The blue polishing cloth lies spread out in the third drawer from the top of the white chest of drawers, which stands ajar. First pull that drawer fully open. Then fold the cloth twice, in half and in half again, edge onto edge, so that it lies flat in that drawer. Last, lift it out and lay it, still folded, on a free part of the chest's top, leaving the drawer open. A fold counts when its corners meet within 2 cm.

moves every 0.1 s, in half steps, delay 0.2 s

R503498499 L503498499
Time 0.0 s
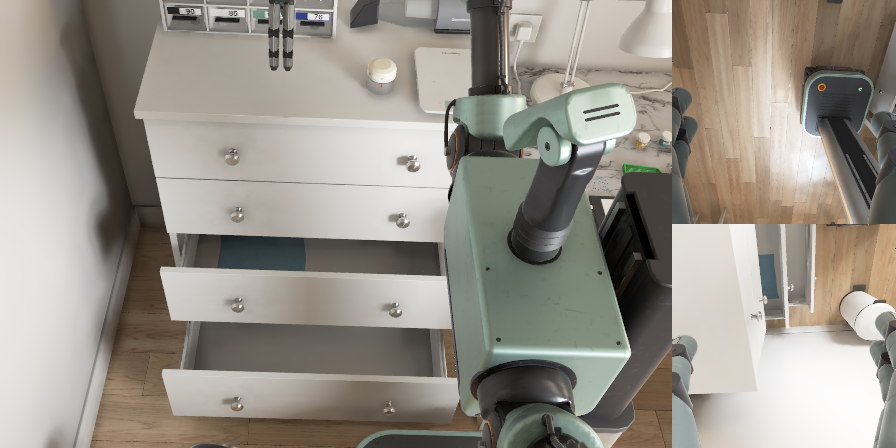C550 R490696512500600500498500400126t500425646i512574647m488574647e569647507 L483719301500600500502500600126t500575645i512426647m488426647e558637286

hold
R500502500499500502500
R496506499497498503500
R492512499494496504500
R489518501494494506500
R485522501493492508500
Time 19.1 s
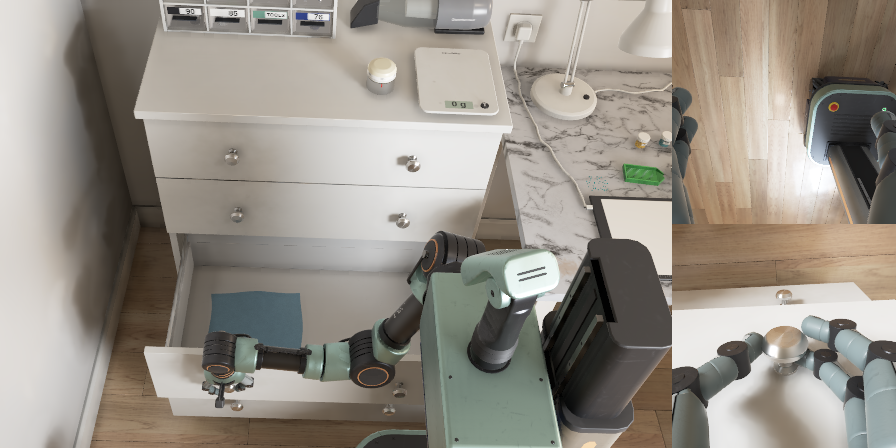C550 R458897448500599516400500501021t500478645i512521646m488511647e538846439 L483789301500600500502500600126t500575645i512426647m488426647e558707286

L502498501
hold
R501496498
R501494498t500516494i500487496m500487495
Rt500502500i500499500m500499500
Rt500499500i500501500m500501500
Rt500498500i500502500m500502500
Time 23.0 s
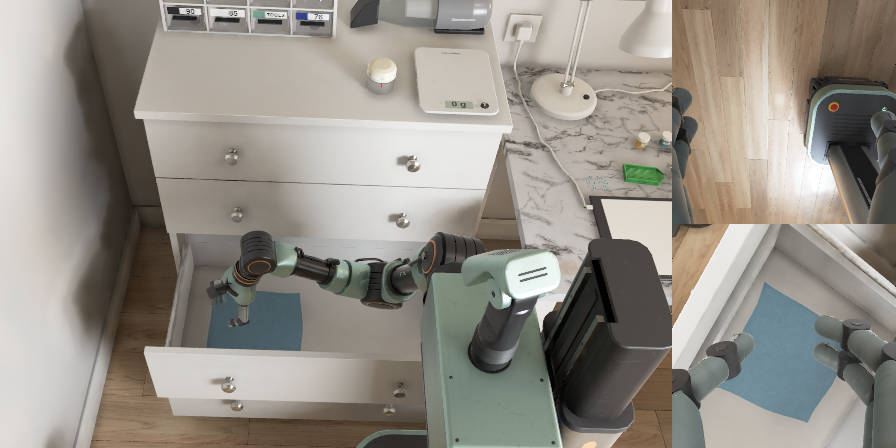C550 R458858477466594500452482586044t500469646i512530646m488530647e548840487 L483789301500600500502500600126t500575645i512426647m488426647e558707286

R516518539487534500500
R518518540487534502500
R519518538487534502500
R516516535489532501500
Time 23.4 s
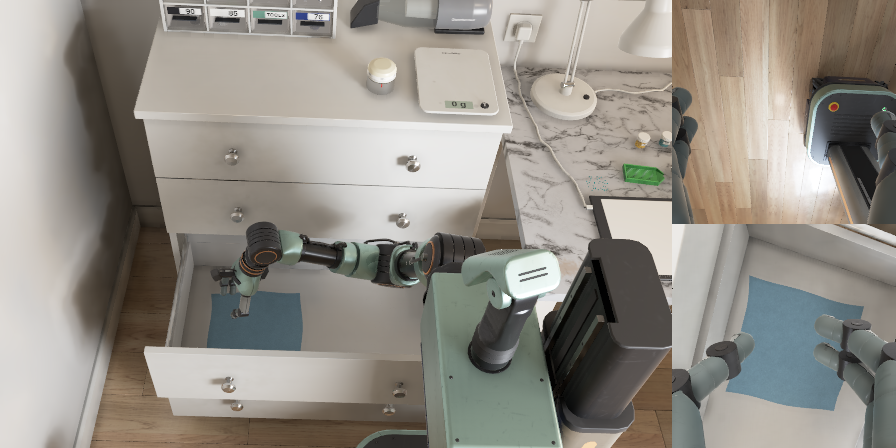C550 R461862485466594500476491597044t500469646i512530646m488530647e555835498 L483789301500600500502500600126t500575645i512426647m488426647e558707286

R515514530492528499500
R511512523492522499500
R508506515496512501500
R504500508497506501500
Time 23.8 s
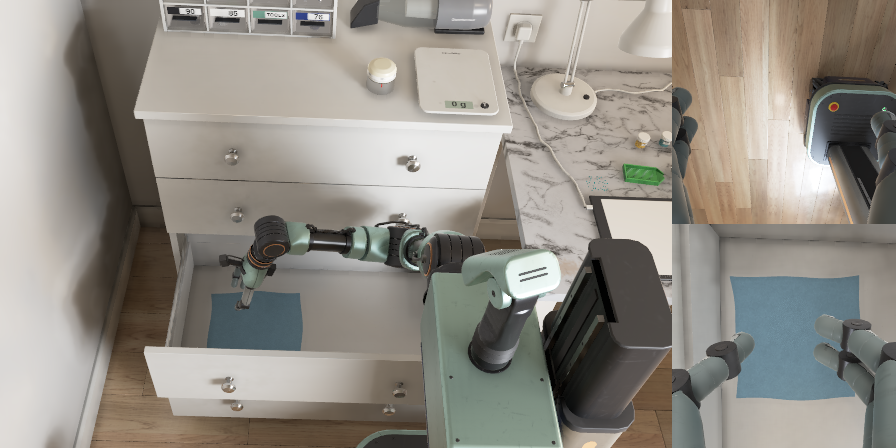C550 R464866493466594500498499600044t500469646i512530646m488530647e560830505 L483789301500600500502500600126t500575645i512426647m488426647e558707286

hold
R501498498500500500500
hold
hold
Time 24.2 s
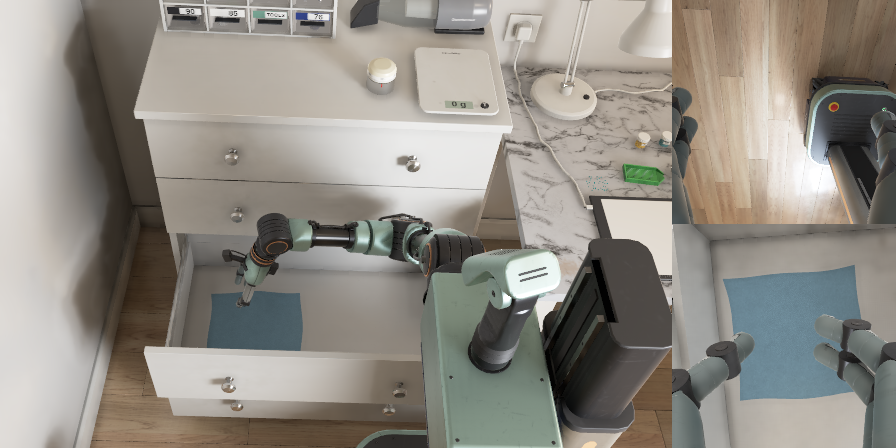C550 R464866494466594500502501600044t500469646i512530646m488530647e561829506 L483789301500600500502500600126t500575645i512426647m488426647e558707286

hold
R508508507499504497500t500503500i500497500m500497500
R516518516497512495500t500505499m500496499
R526528524496520492500t500502500m500497500
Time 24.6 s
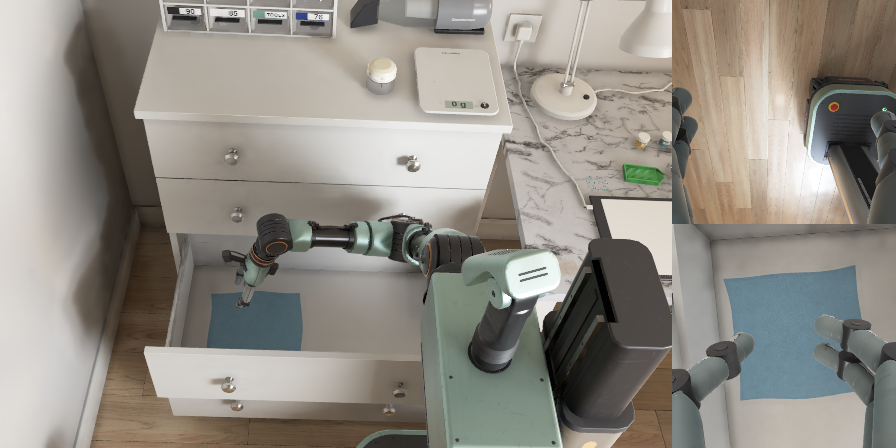C550 R465867494466594500503501600043t500470646i512530646m488530647e561829506 L483789301500600500502500600126t500575645i512426647m488426647e558707286

R534536531497524490500t500506498i500496499m500495499
R538542536496528488500t500499500i500499500m500500501
R538544536494530485500m500501500
R538546538494530485500
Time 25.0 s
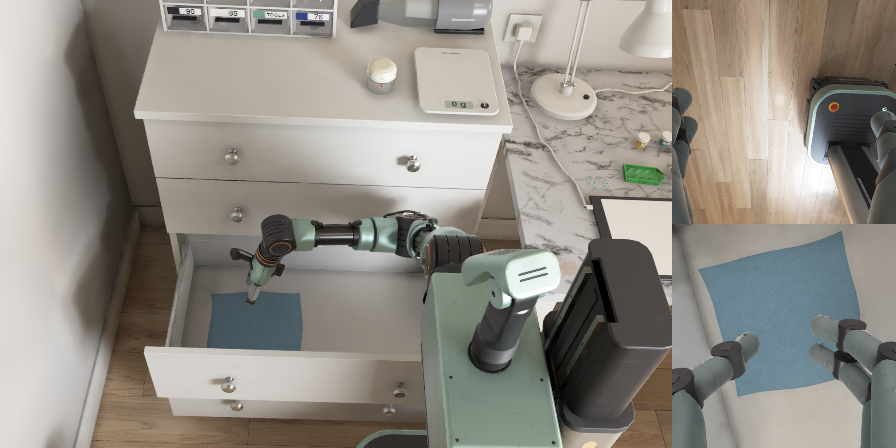C550 R470874500472596502518503598034t500474644i512526646m488525646e564827508 L483789301500600500502500600126t500575645i512426647m488426647e558707286

R540546539494530487500
R540544537496530488500
R540544537496530486500
R540546539494530485500
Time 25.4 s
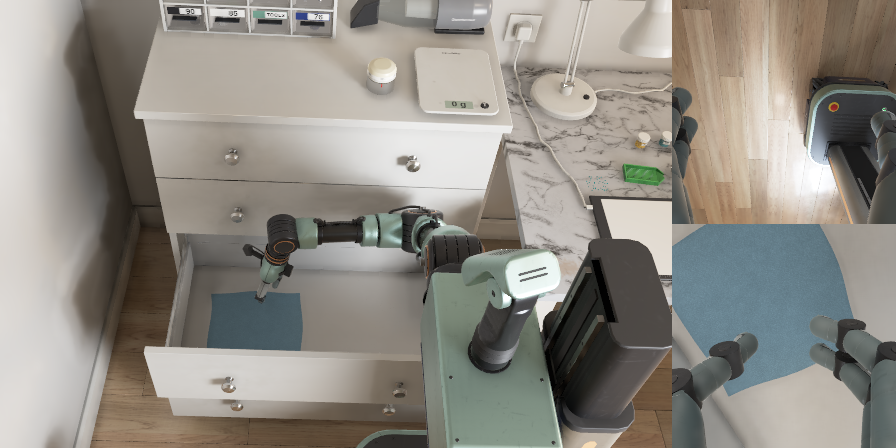C550 R480886509484599503543504590038t500472645i512527646m488527646e569825511 L483789301500600500502500600126t500575645i512426647m488426647e558707286

R538546538494530487500
R538544536496528488500
R534538531498526489500
R524526523499520491500
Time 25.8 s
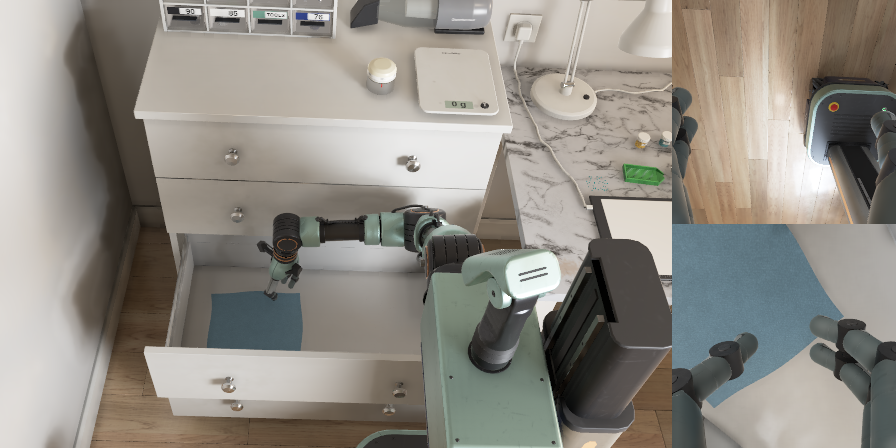C550 R489896517495600501562502578038t500472645i512527646m488527646e570825511 L483789301500600500502500600126t500575645i512426647m488426647e558707286

R516516516497512495500
R510508508499506497500
hold
hold
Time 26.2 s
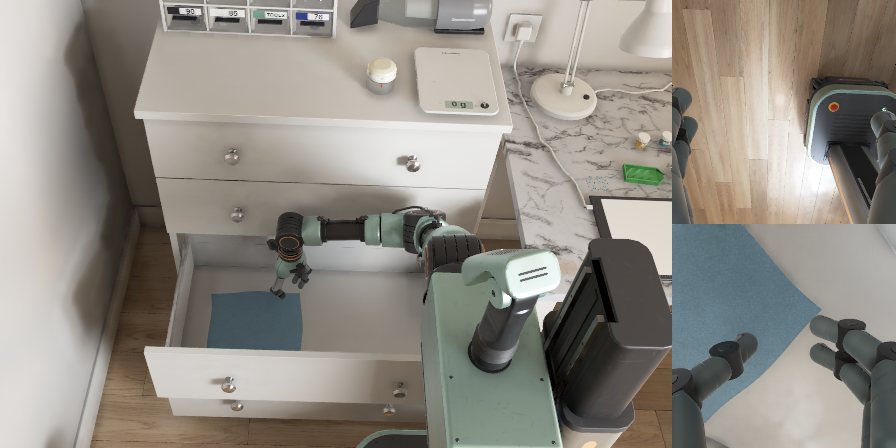C550 R492901521500600500570500571038t500472645i512527646m488527646e569826510 L483789301500600500502500600126t500575645i512426647m488426647e558707286

hold
hold
hold
R498498499
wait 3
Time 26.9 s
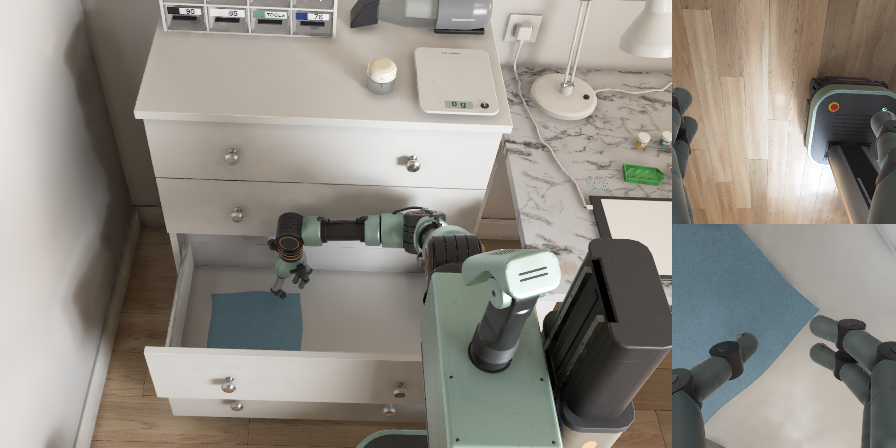C550 R492901521500600500570500571038t500472645i512527646m488527646e569826510 L483789301500600500502500600126t500575645i512426647m488426647e558707286

R498514499
R496532501
R496536499
R496534499
R498530499
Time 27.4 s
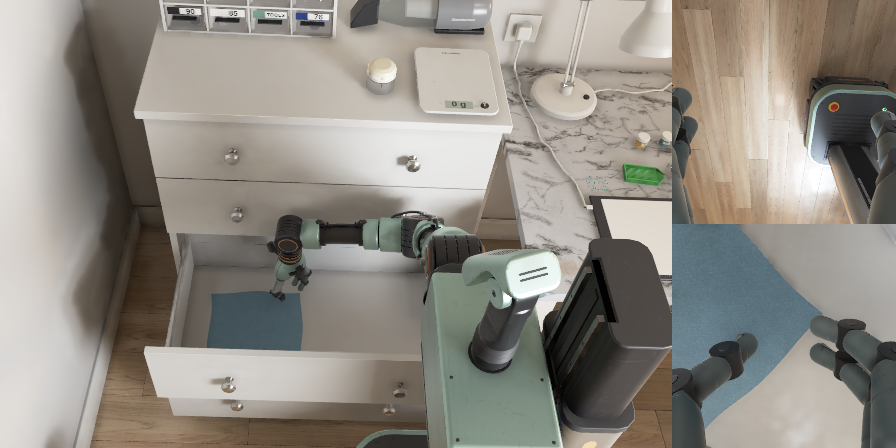C550 R492904521500600500570500571038t500472645i512527646m488527646e568829507 L483789301500600500502500600126t500575645i512426647m488426647e558707286

R500522500
R502512501
hold
hold
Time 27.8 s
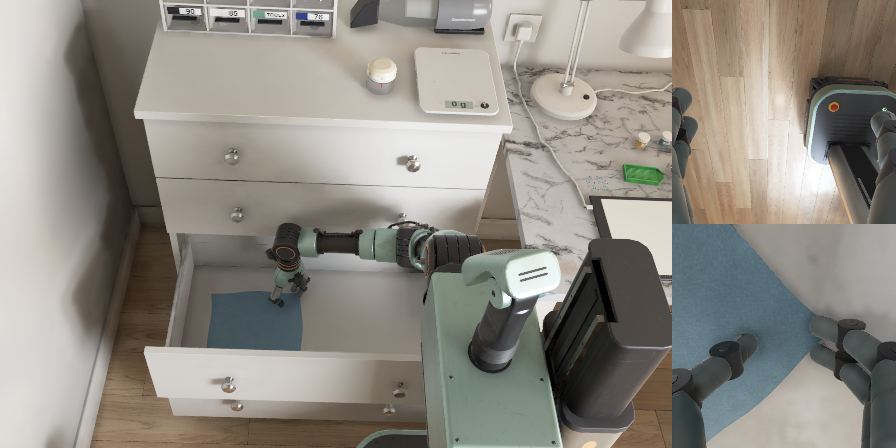C550 R491912521500600500570500571038t500472645i512527646m488527646e566833503 L483789301500600500502500600126t500575645i512426647m488426647e558707286

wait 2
R500502500
R500504500
R501504498
R501504498
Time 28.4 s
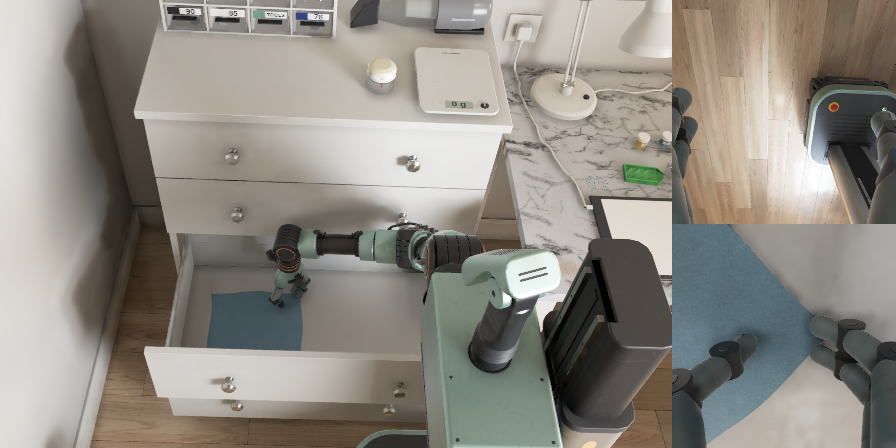C550 R491912521500600500570500571038t500472645i512527646m488527646e566833503 L483789301500600500502500600126t500575645i512426647m488426647e558707286

R500504500
R500504500
R502504501
R502504501t500504501i500496501m500496501
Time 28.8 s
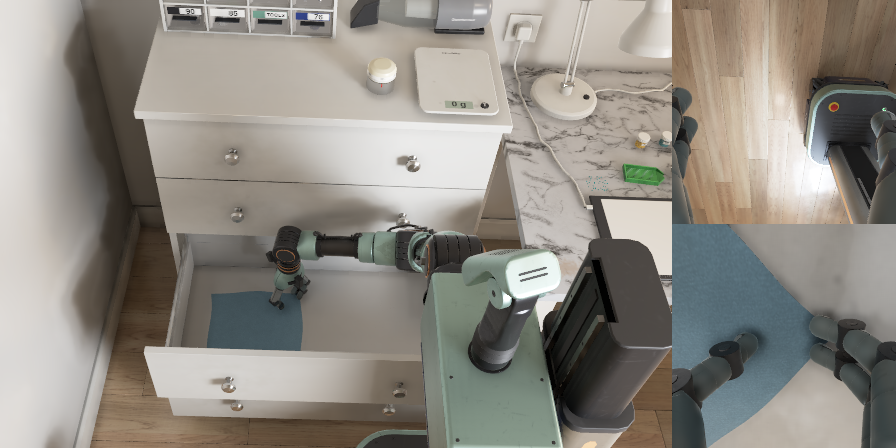C550 R491913521500600500570500571038t500472645i512526646m488527646e565833502 L483789301500600500502500600126t500575645i512426647m488426647e558707286

R504504501
R504504501t500504500i500496500
R506506502t500506500i500495500m500495500
R506506502t500511500i500490500m500489500
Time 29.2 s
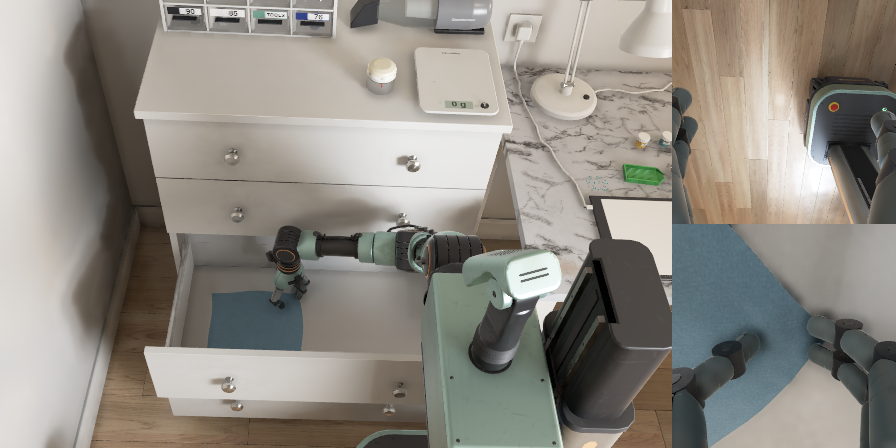C550 R491913521500600501570500571032t500475646i512524647m488524647e565833502 L483789301500600500502500600126t500575645i512426647m488426647e558707286

R506504502t500507498i500496499m500495499
R506504502t500513495i500490497m500490497
R505504504t500517492i500487495m500487495
Rt500514495
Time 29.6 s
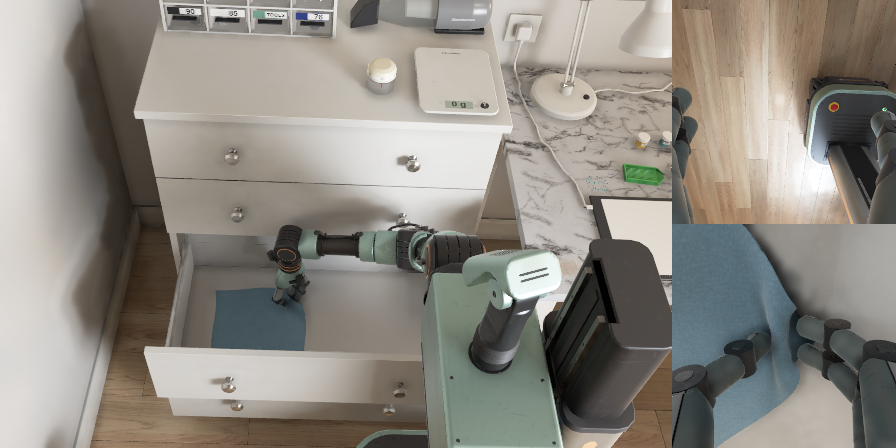C550 R492913522500600500570500571015t500484645i512516646m488516646e566833503 L483789301500600500502500600126t500575645i512426647m488426647e558707286

R504502501m500493498
Rt500505499i500494499m500495499
hold
Rt500506498i500493498m500494498
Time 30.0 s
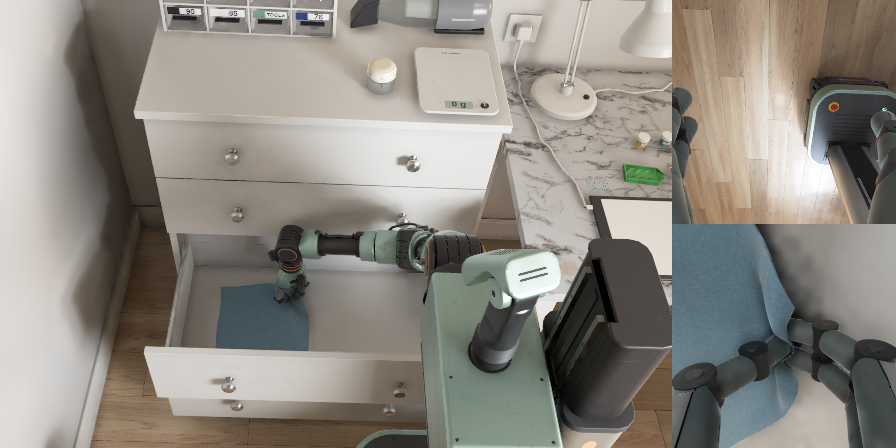C550 R493914522500600500570500571000t500496640i512508643m488508643e566833503 L483789301500600500502500600126t500575645i512426647m488426647e558707286

Rm500493498
Rt500507497i500493498
R500494500
R501486498t500508497i500492498
R493480496i500492497m500492497
R482476490
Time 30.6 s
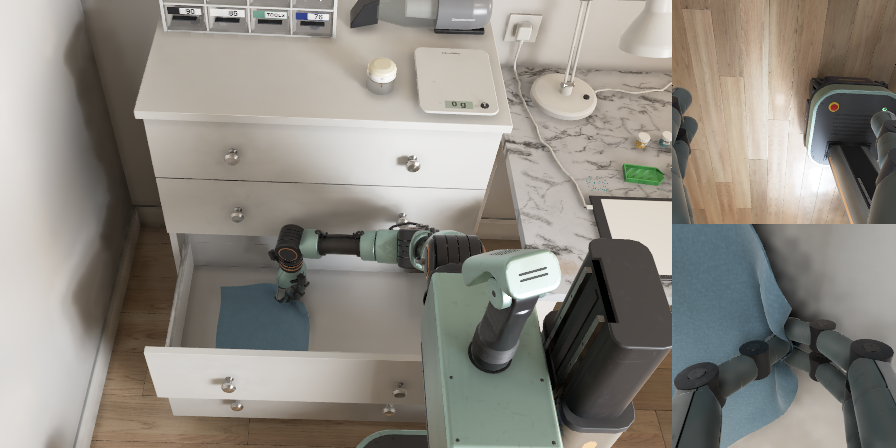C550 R493913522500600500570500571000t500495642i512507644m488507644e567832504 L483789301500600500502500600126t500575645i512426647m488426647e558707286

R470474482t500509496i500491496
R459476471m500491497
R455478466500496500500
R456484462500490500500
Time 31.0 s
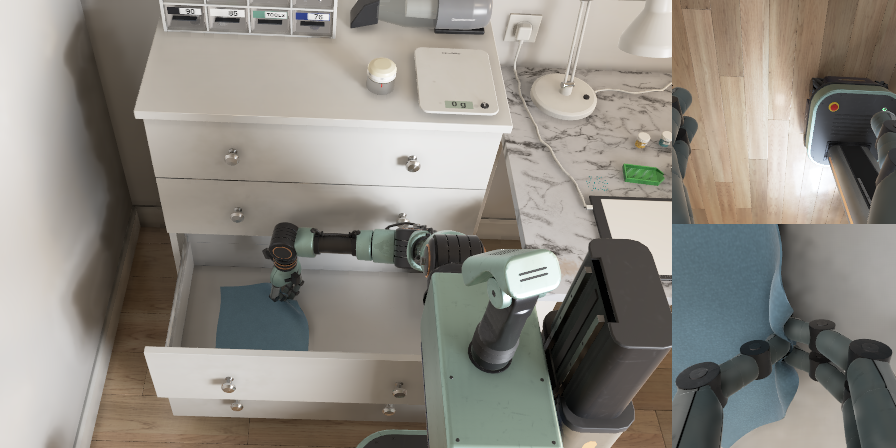C550 R486908519500600500570500571000t500495642i512507645m488507645e562833502 L483789301500600500502500600126t500575645i512426647m488426647e558707286

R462488462500480500500t500510495i500490496m500491496
R476492466500472500500
R485494470500466500500
R489496471500466500500
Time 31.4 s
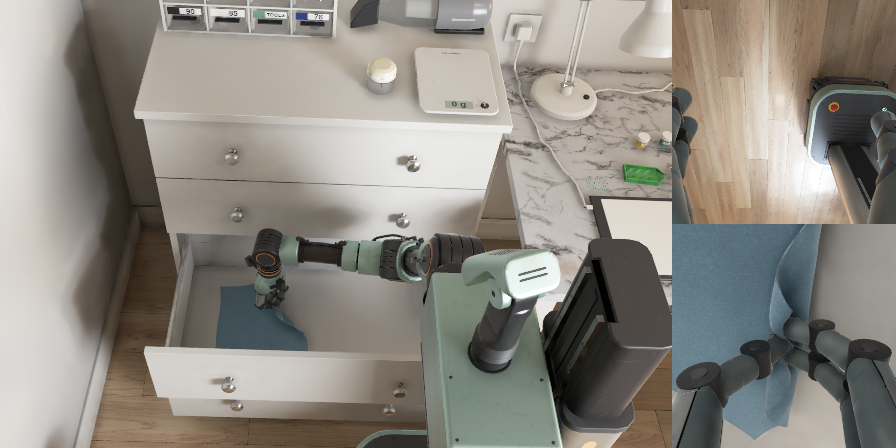C550 R479906512500600500562500578000t500495642i512506645m488507645e557836497 L483789301500600500502500600126t500575645i512426647m488426647e558707286

R492496468499464502500
R496496469499464502500
R501498466500464500500
R503500465500464500500
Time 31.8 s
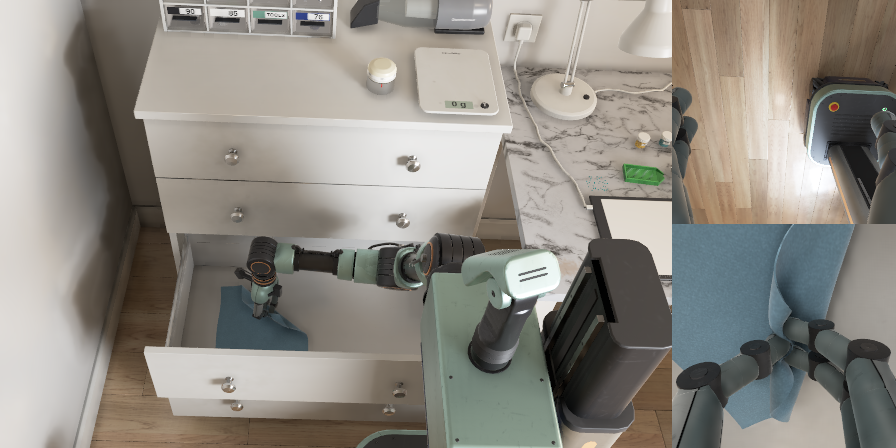C550 R477905505500600500540500592000t500495642i512506645m488507645e555839493 L483789301500600500502500600126t500575645i512426647m488426647e558707286

R507500467500464500500
R512502470500464500500
R516502472500462500500
R518502472500464500500
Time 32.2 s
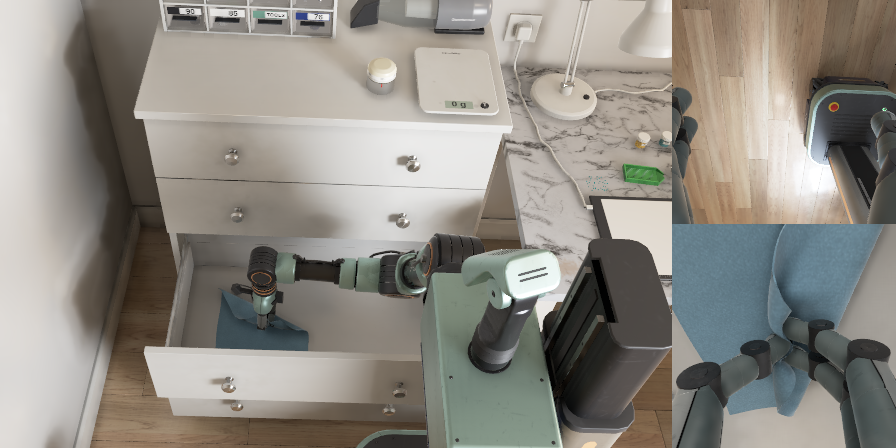C550 R478906497500600500510500600000t500495642i512506645m488507645e557842489 L483789301500600500502500600126t500575645i512426647m488426647e558707286

R520502473498464499500
R521504475500464500500
R524506479500464500500
R525506481500464500500
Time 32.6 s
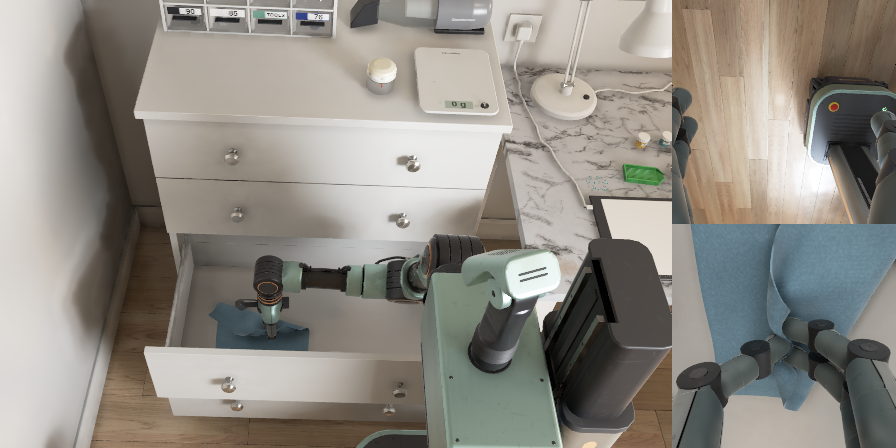C550 R481906492500600499485501599000t500495642i512506645m488507645e560843487 L483789301500600500502500600126t500575645i512426647m488426647e558707286

R525506481500464500500
R525508483500466500500
R519506487500472500500
R516504491500478500500
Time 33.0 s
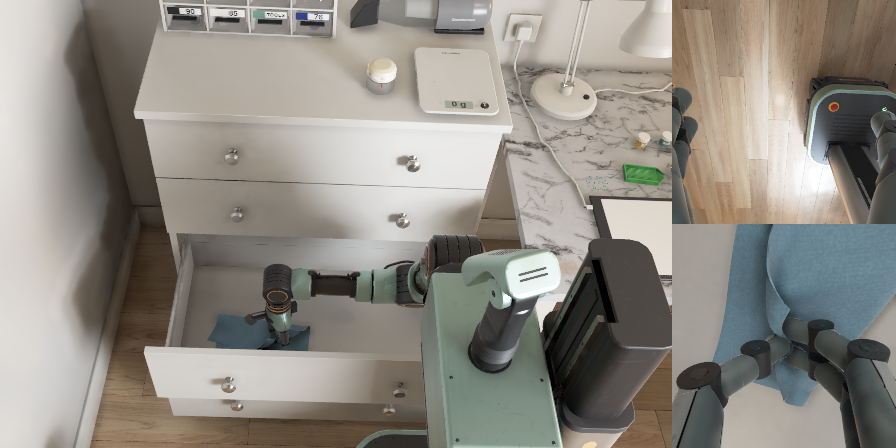C550 R487908488500600500459500591000t500495642i512506645m488507645e565845485 L483789301500600500502500600126t500575645i512426647m488426647e558707286

R510502495500488500500
hold
hold
R500498500
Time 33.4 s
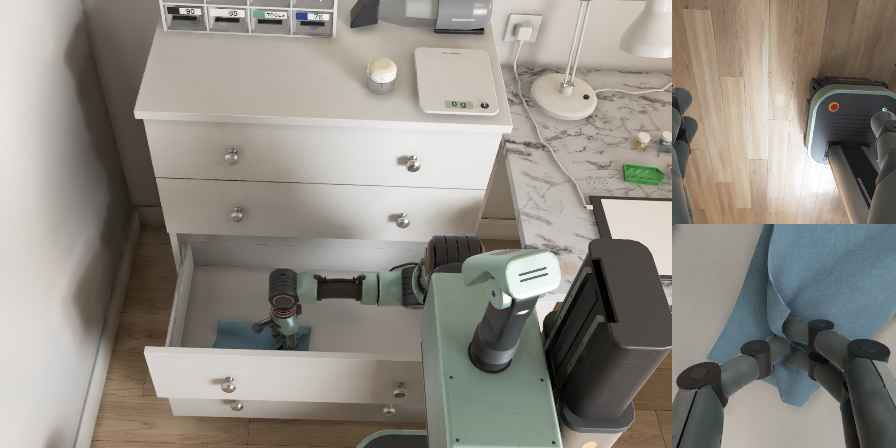C550 R489909486500600500447500585000t500495642i512506645m488507645e569845485 L483789301500600500502500600126t500575645i512426647m488426647e558707286

hold
R500498500500498500500
R502498501
R509502499
R518504498
R522504497
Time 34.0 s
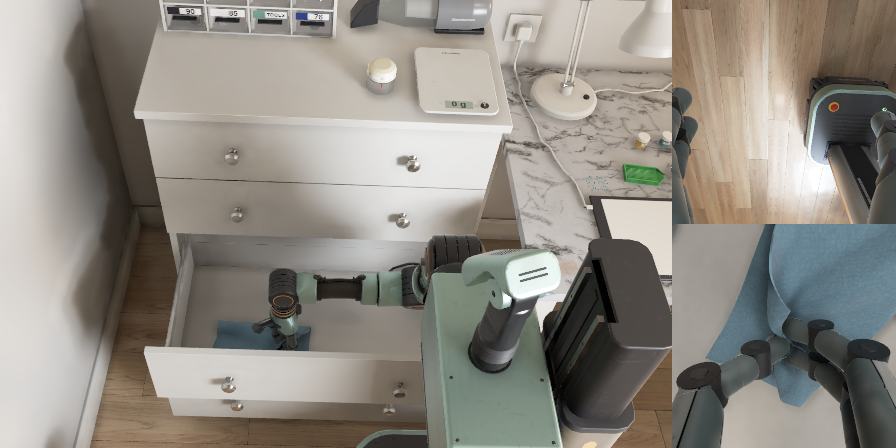C550 R490909486500600500447500585000t500495642i512506645m488507645e569845485 L483789301500600500502500600126t500575645i512426647m488426647e558707286

R523504495
R523506495
R520506496
R513504498t500505497i500495497m500495497
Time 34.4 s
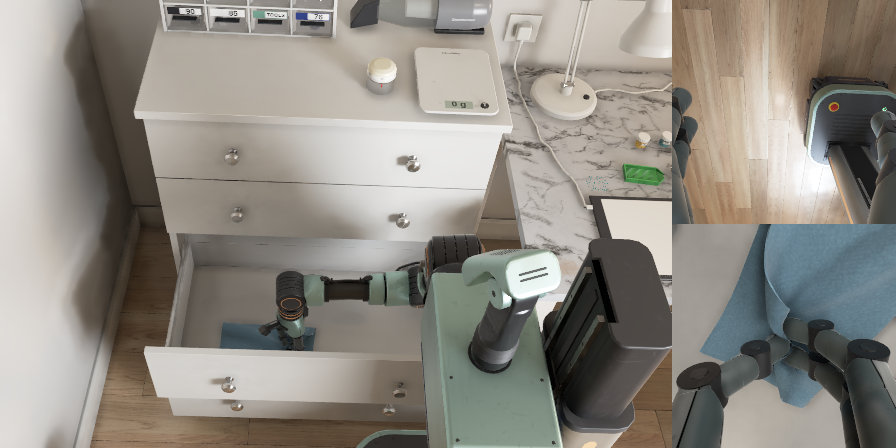C550 R495911485500600500447500585000t500495642i512506645m488507645e574845485 L483789301500600500502500600126t500575645i512426647m488426647e558707286

Rt500495501i500503500m500503500
Rt500488503i500510501m500509501
Rt500486504i500511502m500510502
hold
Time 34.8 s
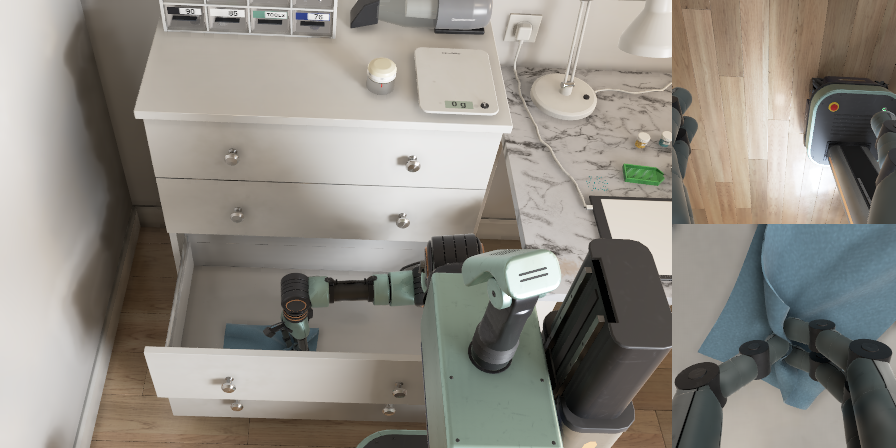C550 R496911485500600500447500585000t500493642i512508645m488508645e575845486 L483789301500600500502500600126t500575645i512426647m488426647e558707286

Rt500496501i500504501
Ri500501500
R502496501
R502486501
R500476500t500503500i500498500m500498500
